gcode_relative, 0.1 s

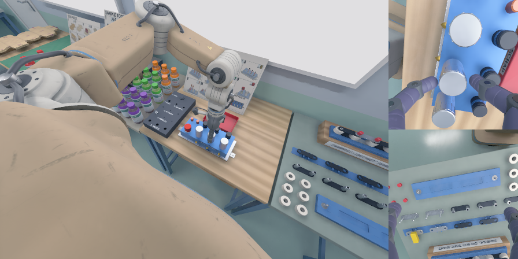R 452 -433 275, 0 0 -100, 0 100 0, 126, tips 0 -74 146, 0 74 147. L 357 222 70, 0 0 -100, 89 46 0, 39, tips 0 28 146, 0 -27 146. Base. Head 44 55. Camera 69 49 579, 41 40 -82, 70 -72 0

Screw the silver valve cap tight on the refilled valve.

T2 G91 G1 X0.0 Y0.0 Z0.0 A0.3 B0.1 C10.6 S39.0
